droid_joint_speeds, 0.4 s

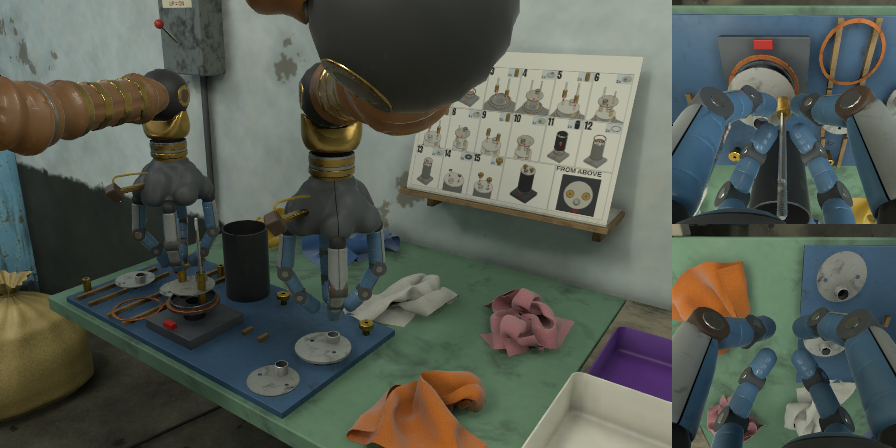R joints 75 61 -117 114 53 -80 4, 509 -322 169, 0 0 -100, 70 71 0, 30, tips 0 -25 179, 25 0 178, 0 25 178, -24 0 178. L joints 90 -47 -75 103 -45 -89 -64, 519 29 140, 0 0 -100, -71 70 0, 26, tips 0 22 179, 23 -1 178, 0 -23 179, -22 0 179. Torso joints 620. Base. Camera -64 -776 540, 74 58 -33, 61 -79 0

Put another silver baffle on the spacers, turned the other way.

[0.00, 0.00, 0.00, 0.00, 0.00, 0.00, 0.00, 0.85, 0.000, 0.000, 0.000, 0.000, 0.000, 0.000, 0.000, 0.000, 0.000, 0.000, 0.000, 0.000, 0.04, -0.13, -0.20, 0.35, -0.19, -0.33, -0.16, 0.87, 0.000, 0.000, 0.000, 0.000, 0.000, 0.000, 0.000, 0.000, 0.000, 0.000, 0.000, 0.000, 0.001, 0.000, 0.000, 0.000]
